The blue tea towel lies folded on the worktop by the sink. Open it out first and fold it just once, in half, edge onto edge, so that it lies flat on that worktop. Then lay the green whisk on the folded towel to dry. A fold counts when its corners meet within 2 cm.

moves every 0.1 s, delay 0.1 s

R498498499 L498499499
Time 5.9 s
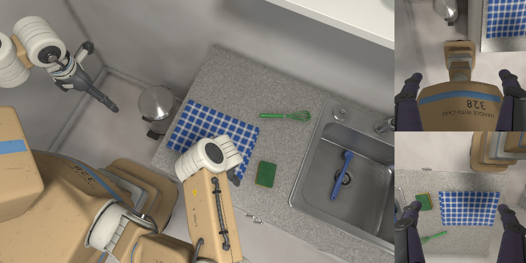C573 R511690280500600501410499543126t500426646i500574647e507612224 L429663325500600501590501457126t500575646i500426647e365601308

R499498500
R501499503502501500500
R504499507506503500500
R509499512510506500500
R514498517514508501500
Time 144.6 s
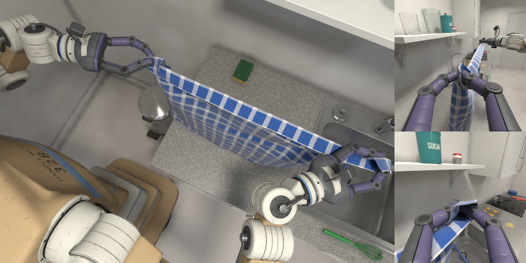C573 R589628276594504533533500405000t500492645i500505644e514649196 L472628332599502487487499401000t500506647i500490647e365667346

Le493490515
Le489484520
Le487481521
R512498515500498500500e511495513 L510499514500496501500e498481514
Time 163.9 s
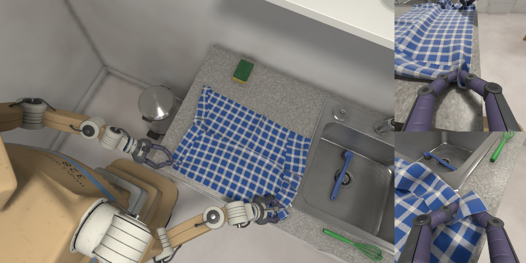C573 R577757255578562505507500400007t500487645i500510646e468722227 L474756299583549474470499405000t500505647i500489648e361709331

hold
hold
Rt500499500
Rt500494500i500506500
Rt500486500i500513500
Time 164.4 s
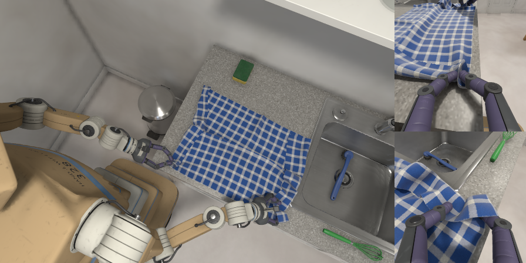C573 R577757255578562505507500400026t500479646i500521647e468722227 L474756299583549474470499405000t500505647i500489648e361709331

hold
hold
hold
hold
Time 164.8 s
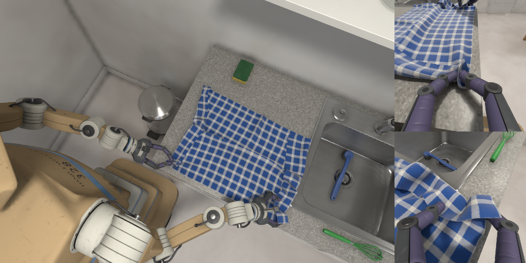C573 R577757255578562505507500400052t500465646i500534647e468722227 L474756299583549474470499405000t500505647i500489648e361709331

Ri500501500
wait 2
R495489498t500499500i500502500e499499494
R490479497t500497500i500503500
R485469498500499499500i500503500
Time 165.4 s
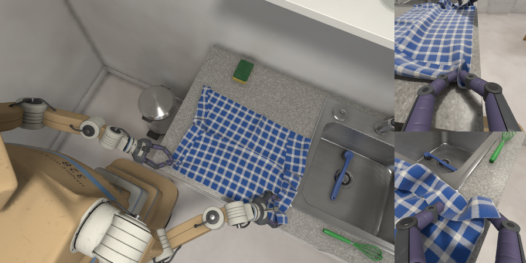C573 R576754254578562505507500400054t500464646i500535647e468721226 L474756299583549474470499405000t500505647i500489648e361709331

R482464502500497499500
R484462511500493499500
R487462519500489498500
R490464528500488497500e505500503
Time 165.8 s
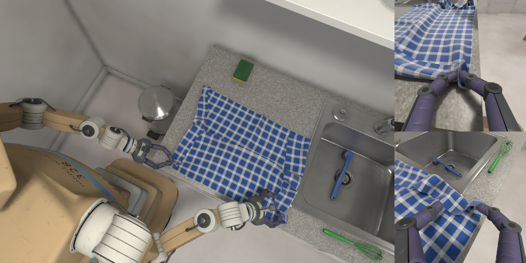C573 R569738258578561513516500401059t500462646i500537647e464721223 L473756299583549474470499405000t500505646i500489648e361709331

R491465535501487498500
R491470539501486498500
R490476537501487498500e507502519
R493486524501492498500
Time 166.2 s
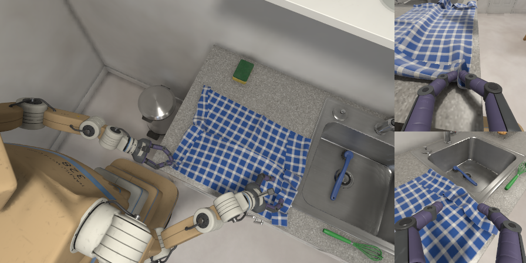C573 R567728271577559526532499405059t500462646i500537647e466722228 L474756299583549474470499405000t500505647i500489648e361709331

hold
hold
hold
hold
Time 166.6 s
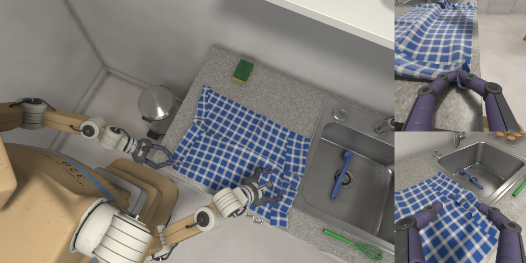C573 R566725276576557530536500407059t500462646i500537647e467722230 L474756299583549474470499405000t500505646i500489648e361709331

hold
R498499500
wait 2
R499498500
hold
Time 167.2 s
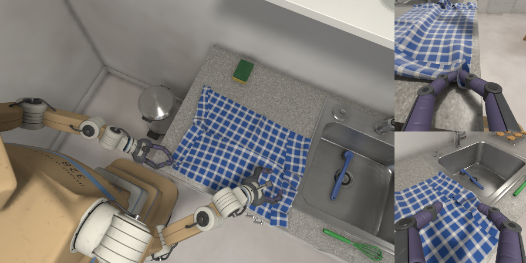C573 R565726276576557530536500407059t500462646i500537647e467722230 L474756299583549474470499405000t500505646i500489648e361709331

hold
hold
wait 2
R494498507500498500500
R489498516500495500500
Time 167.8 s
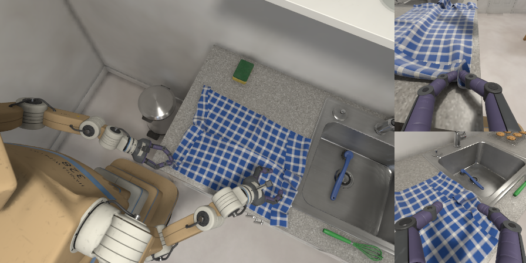C573 R565726277576557530537500407059t500462646i500537647e467722230 L474756299583549474470499405000t500505647i500489648e361709331

R484498527500492500500
R480497535500490499500
R477496539501490499500
R476496539501490500500t500501500i500498500
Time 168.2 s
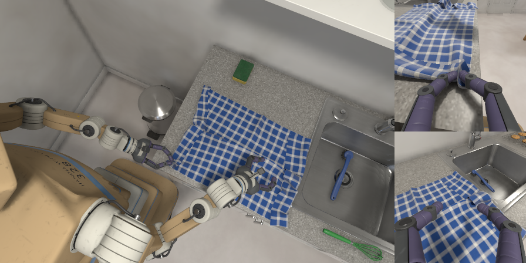C573 R558725291572557540549500413059t500462646i500537647e467722231 L474756299583549474470499405000t500505647i500489648e361709331

R477496538501489500500i500499500e505500506
R477496539500489499500
R477497538500489499500
R477497538501489500500
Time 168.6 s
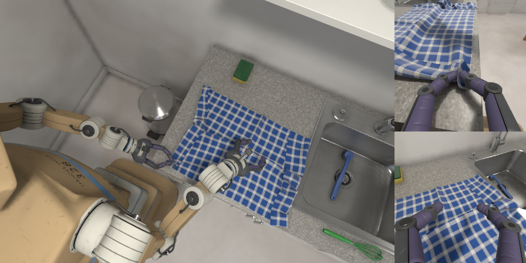C573 R550724305566557549560499420057t500463646i500536647e469722232 L474756299583549474470499405000t500505646i500489648e361709331

R476496539501489500500
R476496539501489500500t500501500i500498500
R476497538501489499500i500499500
R476496538501489499500
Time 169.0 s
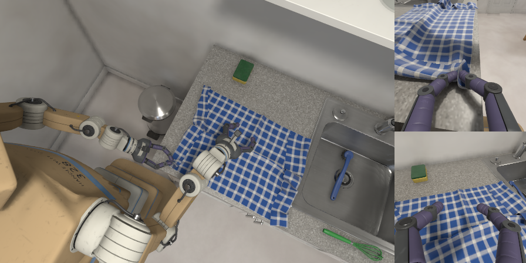C573 R541724321558556559571500430056t500463646i500536647e470722237 L474756299583549474470499405000t500505646i500489648e361709331

R476496538500489500500
R476497537500490500500t500501500i500498500
R476497538501490499500i500499500
R476496538501489499500
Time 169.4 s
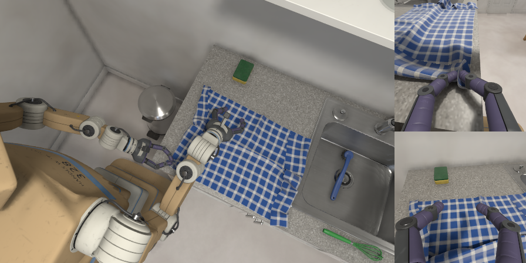C573 R531723339548555568582500442054t500464646i500535647e471721247 L474756299583549474470499405000t500505646i500489648e361709331

R476495537501489500500
R476496537501489500500e499495525
R476497537501489500500
R478497536501489500500
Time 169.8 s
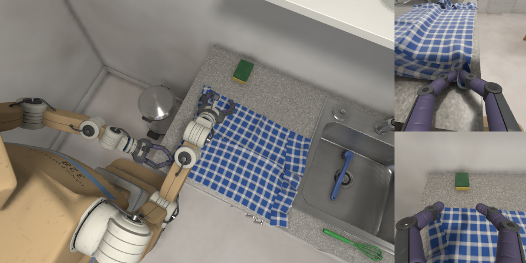C573 R522722353539554574589500454054t500464646i500535647e471720254 L474756299583549474470499405000t500505646i500489648e361709331

R482497529501491500500
R486497521500494500500
R492498511500497500500
hold
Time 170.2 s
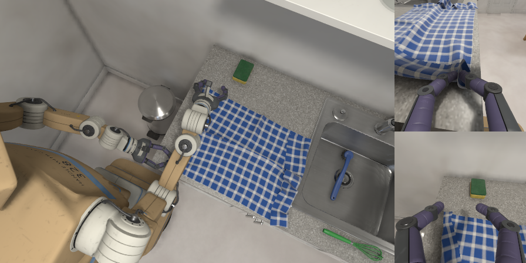C573 R516722365530554578593500464054t500464646i500535647e470717263 L474756299583549474470499405000t500505646i500489648e361709331

hold
hold
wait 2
L499498500
R498501499e502503501 Le502500505
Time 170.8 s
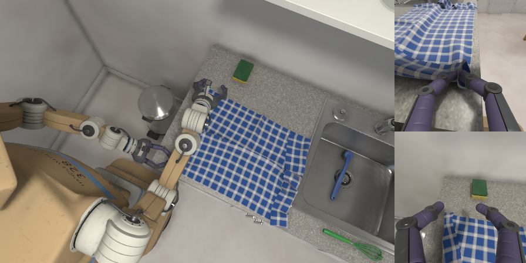C573 R516722365530554579593500464054t500464646i500535647e470717263 L474756299583549474470499405000t500505646i500489648e361709331

R498505499e502507501 Le501504506
R498509499e502511501 Le500508506
R499512499e501514501 Le500511506
R499515499e501517501 Le500513507
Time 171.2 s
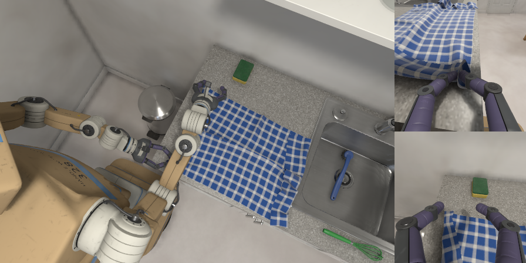C573 R516725365530554579593500464054t500464646i500535647e470720263 L474756299583549474470499405000t500505646i500489648e361710333

R499517500e501519502 Le501515507
R498518500e501520502 Le501516507
R498519499e500520501 Le502516507
R498519499e500520501 Le502515507
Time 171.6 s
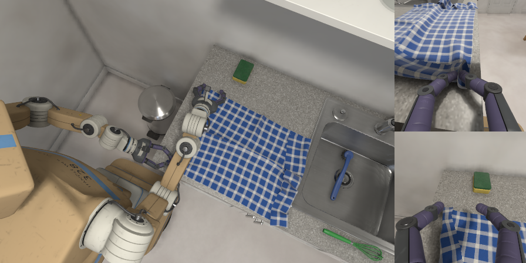C573 R516733365530554579593500464054t500464646i500535647e470728263 L474756299583549474470499405000t500505646i500489648e361717336

R499518499e501519502 Le503514507
R499516500e501518502 Le503513506
R499513500e501515502 Le503511505
R499510499e501511501 Le503508504
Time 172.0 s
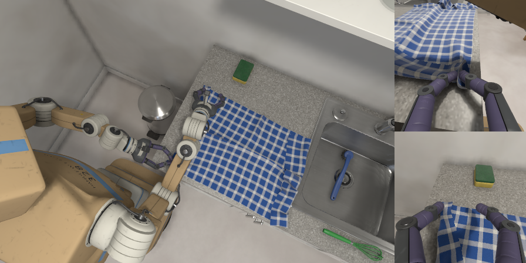C573 R516742365530554579593500464054t500464646i500535647e470738263 L474756299583549474470499405000t500505646i500489648e362724339

R499506499 L499499499
Re501504501 Le501503502
hold
hold
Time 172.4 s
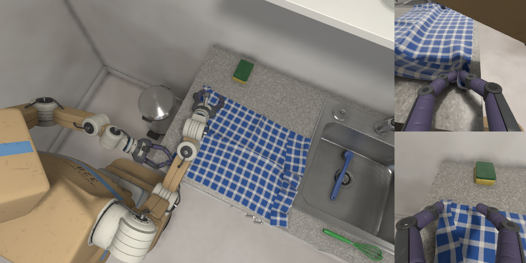C573 R516744365530554579593500464054t500464646i500535647e470740263 L474756299583549474470499405000t500505646i500489648e362725339

R498498500
hold
Rt500501500i500499500
R500507504501502500500t500503499i500496499
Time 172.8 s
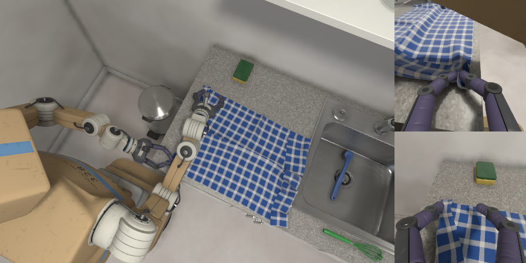C573 R516744365530554579593500464054t500464646i500535647e470740263 L474756299583549474470499405000t500505646i500489648e363726339

R502520512501506501500t500507499i500490499
R502530513501507502500t500503500i500497500
R500534507501505501500t500500501i500502501
R498526502501503500500
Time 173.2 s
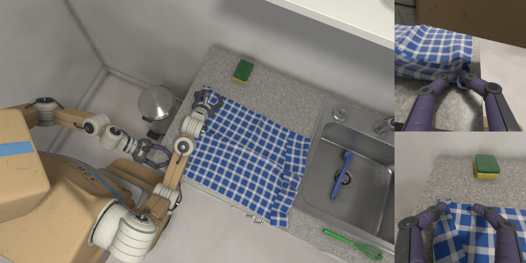C573 R517755369535554577590503457045t500469646i500530646e471740263 L474756299583549474470499405000t500505646i500489648e363726339

R498512499
Rt500499500i500501500
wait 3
R498500500
hold
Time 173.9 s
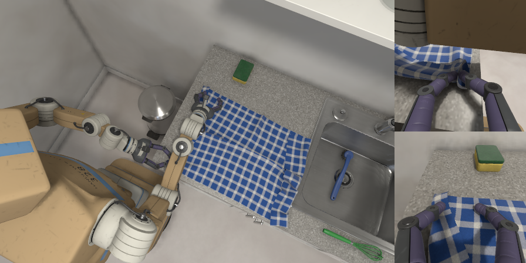C573 R516759369536553577590503456049t500467646i500532647e470740262 L474756299583549474470499405000t500505646i500489648e362726339

R498501500
R499501499
R499501499
R499502499
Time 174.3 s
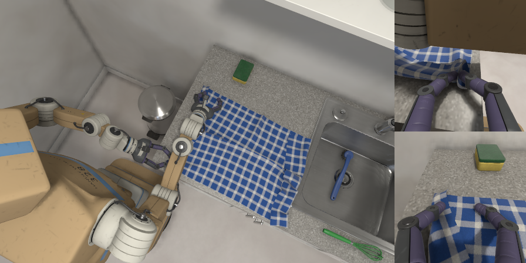C573 R516760369536553577590503456049t500467646i500532647e470740262 L474756299583549474470499405000t500505646i500489648e362726339

hold
R499501499
hold
Rt500501499
hold
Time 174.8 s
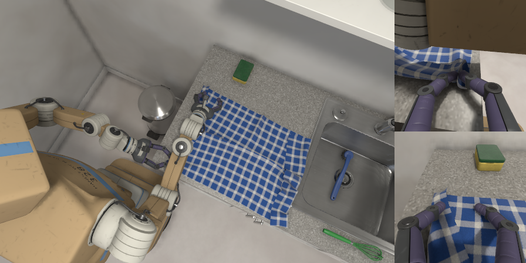C573 R516760369536553577590502456049t500467646i500532647e470740262 L474756299583549474470499405000t500505646i500489648e363726339

hold
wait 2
Rt500503500i500494499
R499500499t500507499i500489498
Rt500509499i500486497
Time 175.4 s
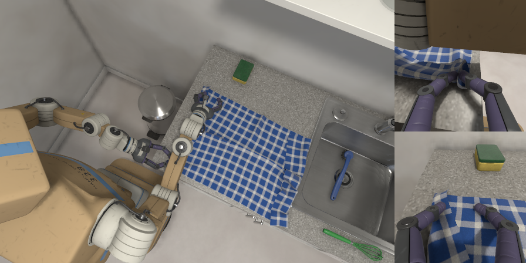C573 R516760369536553577590502456046t500469645i500531646e470740262 L474756299583549474470499405000t500505646i500489648e363726339

Rt500508498i500487497
Rt500507499i500490498
Rt500507499i500492499
R499499499t500502501i500499501
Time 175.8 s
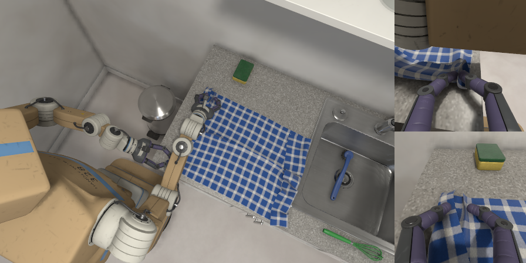C573 R516760369536553577590502456024t500477644i500517643e470740262 L474756299583549474470499405000t500505646i500489648e363726339

R499500499i500503502
Rt500500501i500503502
Ri500501501
Ri500501501
hold
Rt500499501i500502501
Rt500497501
R499499500t500501500i500497500
Rt500505499i500492498
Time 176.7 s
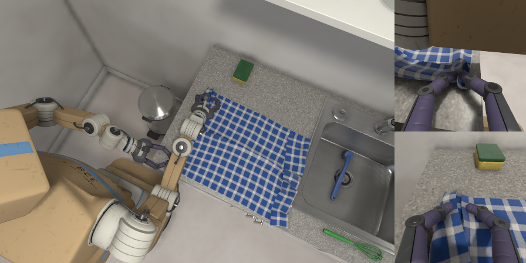C573 R516760369536553577590503456020t500480645i500517645e470740262 L474756299583549474470499405000t500505646i500489648e363726339

R499500500t500507498i500490497
Rt500507498i500491497
Rt500505499i500493498
Rt500504500
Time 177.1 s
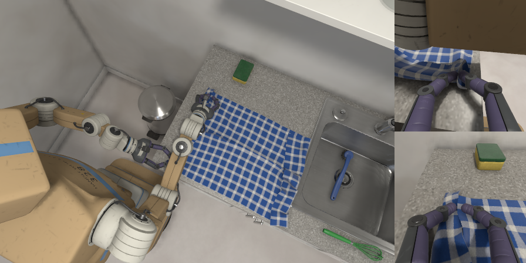C573 R516760369536553577590503456006t500486644i500508643e470740262 L474756299583549474470499405000t500505646i500489648e363726339

Rt500504499i500495499
Rt500505499i500494499
hold
Rt500505499i500494498
Rt500506498i500493497
hold
Rt500506498
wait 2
R499497500 L498499500
R499494501 L497499500
R499490503 L495498501
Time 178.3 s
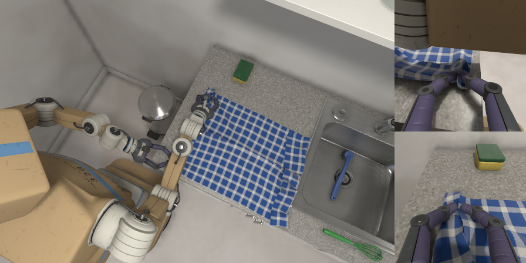C573 R516759369536553577590503456002t500489644i500507644e470740263 L473756299583549474470499405000t500505646i500489648e362726339

R499487504i500493498 L494498501
R500488505t500504499 L494499501
R500492506500499500500i500493498 L494499500
R499494508501498499500t500505498 L494499501
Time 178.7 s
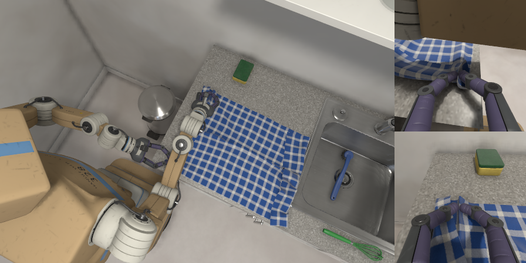C573 R517756371536553577590503456000t500489644i500506644e471739264 L472756300583549474470499405000t500505646i500489648e361726340

R498495508t500506498i500492497 L493498501
R498496509501498499500 L493498501
R498497510500498499500 L494498500
R498497511500498499500 L495499501
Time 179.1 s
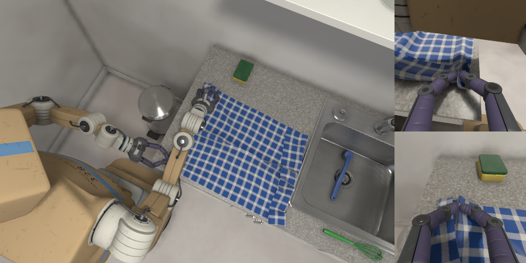C573 R516755375534552578591502459000t500490645i500506644e472738268 L469756301583549474470499405000t500505646i500489648e358727341

R498497513501498499500t500506498 L495499501
R498497514501498499500 L494498501
R497497514i500491496 L494498500
R497497512500499499500t500507497 L495498500
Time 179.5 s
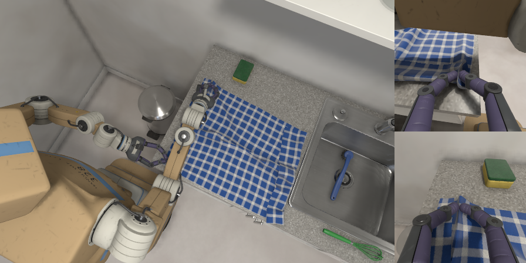C573 R516754380533552579592501461000t500490645i500506645e472736271 L468756301583549474470499405000t500505646i500489648e357727341

R497497508500499499500 L496499500
R498498504
hold
L499498499
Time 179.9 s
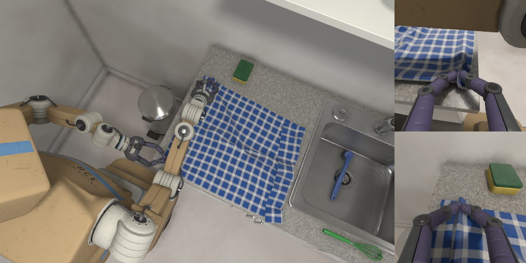C573 R515754384532551579593500462000t500490645i500506645e473734274 L466756302583549474470499405000t500505646i500489648e356727342

hold
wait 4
R497498501 L496499501
R494499503501499499500 L493499502
R490499506501498499500 L490499504
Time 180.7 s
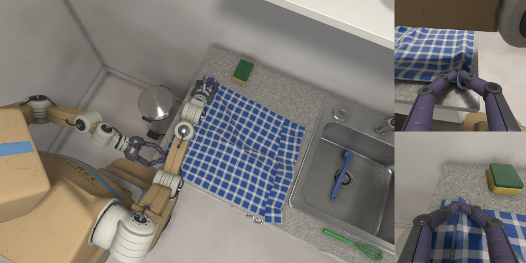C573 R515754385532551580593500463000t500490645i500506645e473734275 L465755302583549474470499405000t500505646i500489648e355727342

R488499506 L488499505
R487498507501499500500 L486499506
R487499508501498500500 L485499506
R487499508 L486499507e487497508
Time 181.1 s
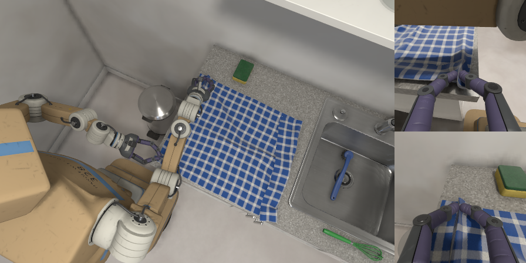C573 R510754388530550581594500465000t500490645i500506645e471733276 L460756305583549474470500405000t500505646i500489648e349727344

R488499508501498500500 L486500507
R488499508501498499500 L487500507
R488498507 L487500506
R487499507500498500500 L486500506
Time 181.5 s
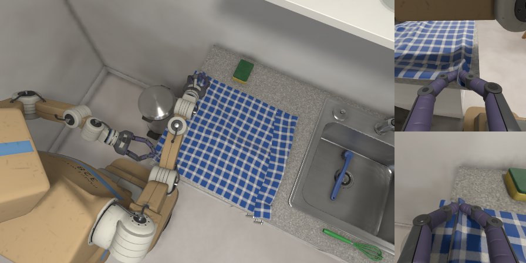C573 R506755392529549582594500467000t500490645i500506645e470733278 L456756307583549474470499405000t500505646i500489648e345727346

R487499507501498500500 L486500505
R488499507501498500500 L487500505
R488499508e501495507 L487500505
R488499508501498500500 L487499506
